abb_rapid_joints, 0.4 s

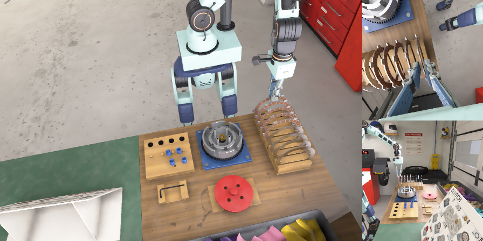R joints -90 43 -74 121 51 58 78, 368 215 154, 0 0 -100, -100 -1 0, 14. Torso joints 430. Base. Camera 1024 -134 903, -63 -2 -77, 13 98 -13
MoveAbsJ [-90.5,42.8,-74.3,120.8,50.5,57.7,78.0], vmax, fine, tool0;
g_MoveTo 13.6;
Set_torso [430.3];
Set_base [0.0,0.0,0.0];

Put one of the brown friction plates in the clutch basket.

g_MoveTo 0.0;
Set_base [0.0,-0.1,0.0];
